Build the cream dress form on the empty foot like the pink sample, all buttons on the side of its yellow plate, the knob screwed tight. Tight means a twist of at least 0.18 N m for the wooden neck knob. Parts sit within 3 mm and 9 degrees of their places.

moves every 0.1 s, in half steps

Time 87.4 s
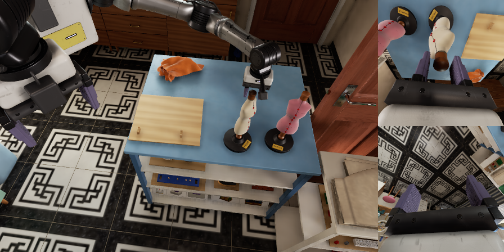C554 R451576312500600500573501569094e378567317 L561673413500600501400500510042e514634479

L500500500500432500500
L500500500500470500500
hold
L500500500
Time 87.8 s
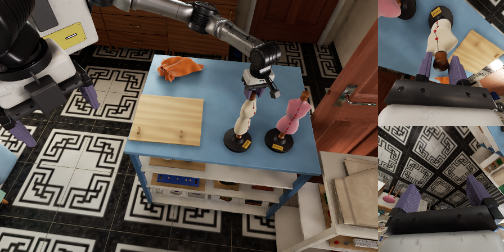C554 R451576312500600500573501569094e378567317 L562673413500600501402500478031e513635479

hold
hold
hold
hold
L500500500500546500500e503490503
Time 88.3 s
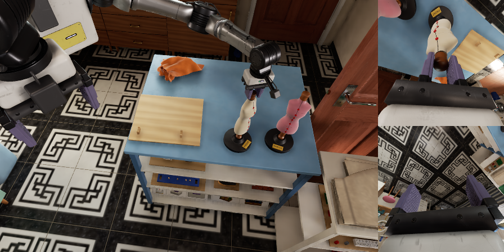C554 R451576312500600500573501569094e378567317 L562673413500600501402500481028e513635479

L500502500500590500500e505484505
L500500500500612500500
L500500500500614500500
L500500500499616498500
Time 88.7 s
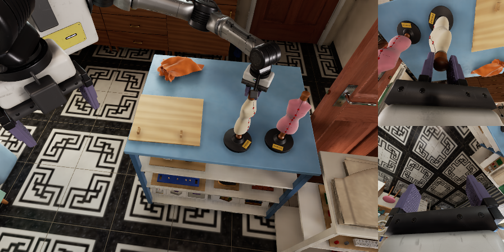C554 R451576312500600500573501569094e378567317 L561673413500600500417500556028e514632479

L500500500499614498500
L500500500499614498500
L500500500500614500500
L502500499500614500500e505486503
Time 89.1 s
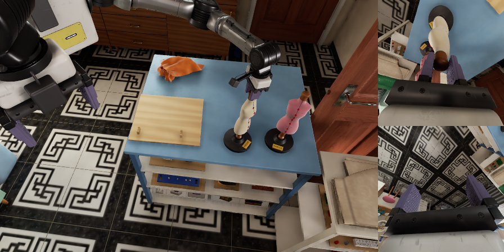C554 R451576312500600500573501569094e378567317 L561673413501600500484500599028e515631480

L502500499500614500500e505484503
L500500500498616501500
L500500500500616500500
L499500498500616500500
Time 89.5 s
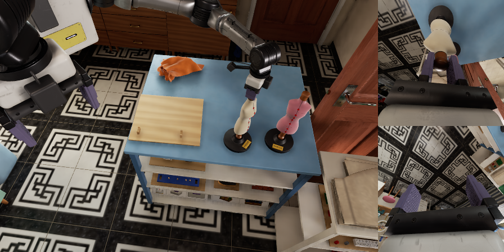C554 R451576312500600500573501569094e378567317 L561673414500600500562500579028e515628481

L499500498500614500500
L500500500500614500500
L500500500500614500500
L500500500500614500500e503488503
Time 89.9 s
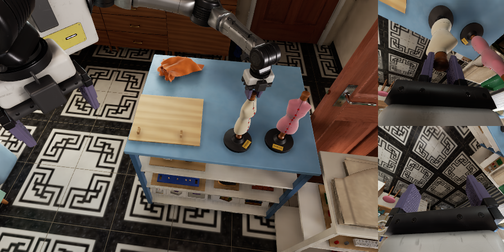C554 R451576312500600500573501569094e378567317 L562673413500600500600500509028e516627481

L500500500500614500500e503486503
L500500500500614500500
L500500500500614500500
L500500500500614500500
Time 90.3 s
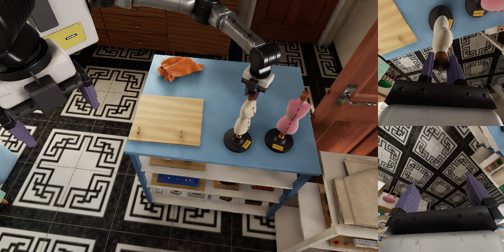C554 R451576312500600500573501569094e378567317 L562673413499600500575501434028e516625481

L501500502500614500500
L500500500500614500500
L500500500500616500500
L500500500500616500500e502488501
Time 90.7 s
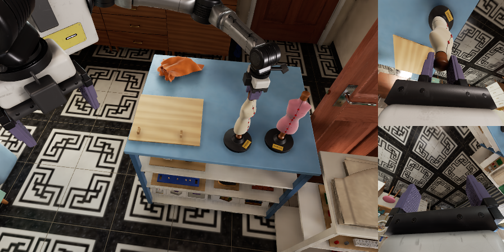C554 R451576312500600500573501569094e378567317 L562674413499600501503501400028e516625481

L500500500500614500500
L500500500500612500500
L500500500500604500515
L500500500500568500514
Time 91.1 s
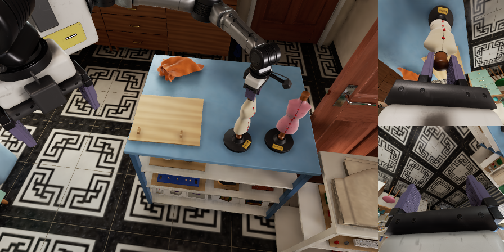C554 R451576312500600500573501569094e378567317 L562674413500600501434500425028e516623481

L500500500500530500500
hold
hold
hold
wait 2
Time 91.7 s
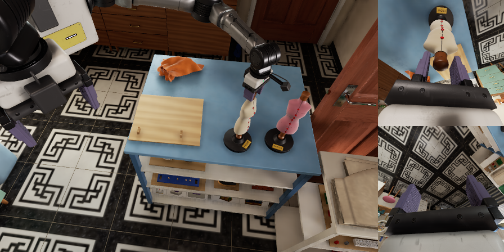C554 R451576312500600500573501569094e378567317 L562674413500600501429500430042e516623481

L500500500500456500500
L500500500500410500500
L500500500500386500500e500502500
L500500500500386500500
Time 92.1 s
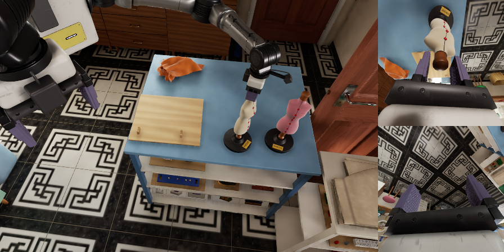C554 R451576312500600500573501569094e378567317 L562674413499600501472500404042e516624481

L500500500500386500500
L500500500500386500500
L500500500500384500500
L500500500500386500500e500502500
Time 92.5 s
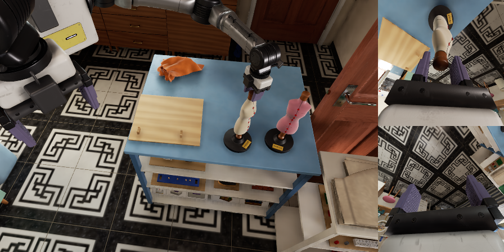C554 R451576312500600500573501569094e378567317 L562673413499600500551500414042e516625481

L500502500500386500500
L500500500500386500500
L500500500500386500500
L500500500500386500500
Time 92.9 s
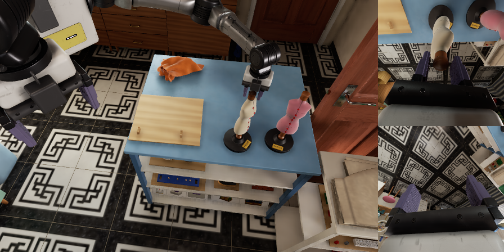C554 R451576312500600500573501569094e378567317 L562674413500600499598500478042e516626481

L500500500500386500500
L500500500500386500500e499502498
L500500500500384500500e499500498
L502500499500384500500
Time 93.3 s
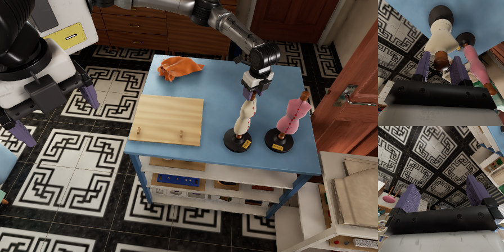C554 R451576312500600500573501569094e378567317 L561673413500600499583500556042e516627481

L500500500500386500500
L498500501500386500500
L498500501500386500500
L500500500500386500500
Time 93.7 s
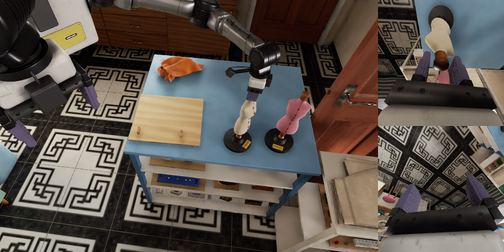C554 R451576312500600500573501569094e378567317 L561674413501600500515500599042e515630480

L500500500500386500500e499504498
L500500500500386500500e500502500
L502500499500386500500
L500500500500386500500
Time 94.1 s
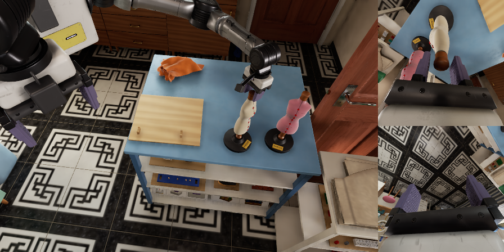C554 R451576312500600500573501569094e378567317 L561673413501600500439500579042e515631480

L500500500500386500500
L500500500500386500500
L500502500500388500500
L499500498499396498475e498506499
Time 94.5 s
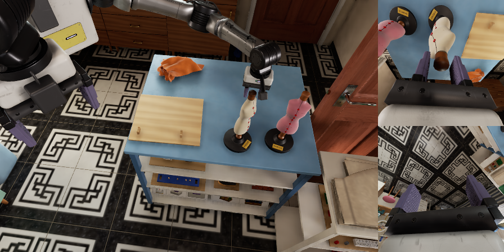C554 R451576312500600500573501569094e378567317 L561674413500600501401500510042e514634479

L500500500499432498500
L501500502500470500500
hold
L500500500500498500500
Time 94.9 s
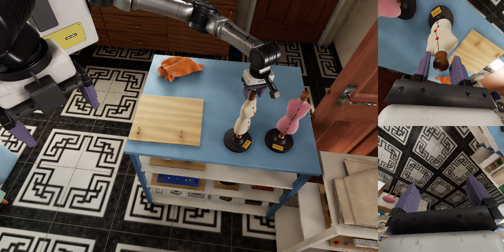C554 R451576312500600500573501569094e378567317 L561674413500600501402500479036e514634479

hold
hold
hold
hold
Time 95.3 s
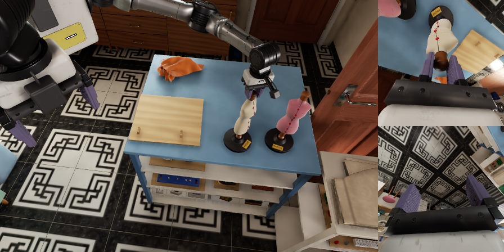C554 R451576312500600500573501569094e378567317 L561674413500600501402500478028e514634479

L500500500500546500500
L500500500500592500500
L500500500500614500500
L500500500500614500500
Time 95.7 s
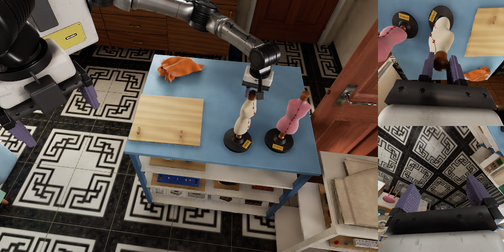C554 R451576312500600500573501569094e378567317 L561674413500600501408500539028e514633479

L500500500500614500500e505484505
L500500500500614500500
L500500500500616500500
L500500500500616500500
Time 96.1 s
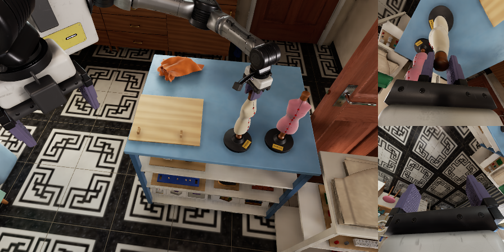C554 R451576312500600500573501569094e378567317 L561674413501600500466500594028e515631480

L500500500500614500500
L502500499500614500500
L500500500500614500500
L500500500500614500500e503486503
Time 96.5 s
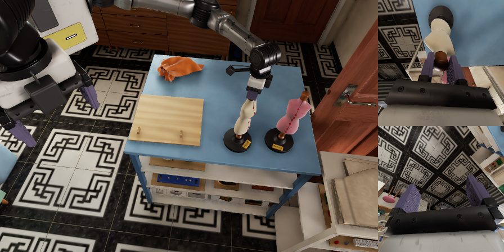C554 R451576312500600500573501569094e378567317 L561674414500600500544500590028e515629480

L500500500500614500500
L500500500500616500500
L500500500500616500500
L500500500500616500500
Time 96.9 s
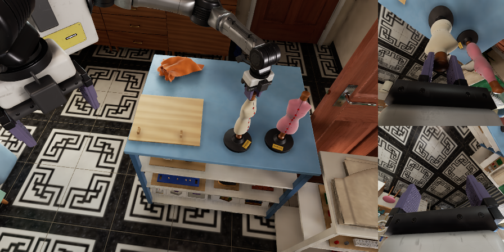C554 R451576312500600500573501569094e378567317 L562674414500600499596500528028e516627481

L500500500500614500500
L499500498500614500500
L499500498500614500500e502488501
L500500500500614500500e502486501
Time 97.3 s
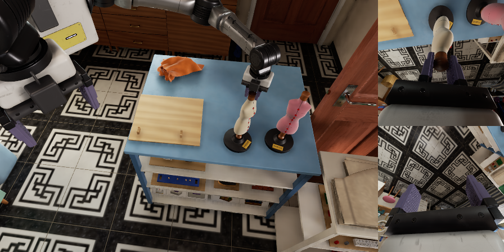C554 R451576312500600500573501569094e378567317 L562674413499600500586501450028e516626481

L501500502498614501500e503490503
L500500500500616500500
L500500500500616500500
L499500498500614500500
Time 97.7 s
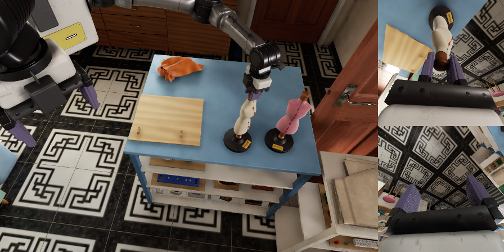C554 R451576311500600500573501569094e378567317 L562674413499600500522501402028e516624481

L500500500500614500500
L500500500500614500500
L500500500500614500500
L500500500500604500515e502490501
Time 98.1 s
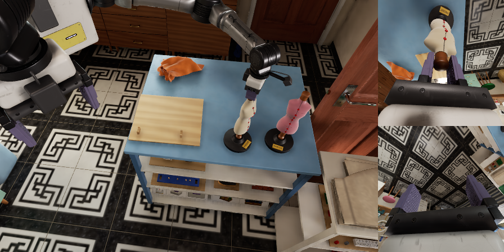C554 R451576312500600500573501569094e378567317 L562674413500600501445501416028e516624481

L500500500500568500514
L500500500500530500500
hold
hold
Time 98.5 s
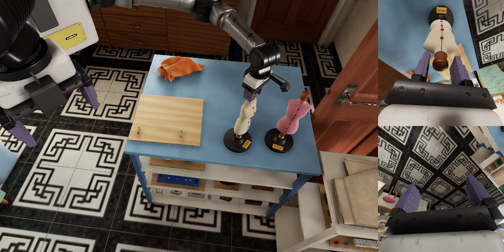C554 R451576312500600500573501569094e378567317 L562674413500600501428501430042e517623481

hold
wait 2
L500500500500456500500
L500500500500410500500
L500500500500388500500
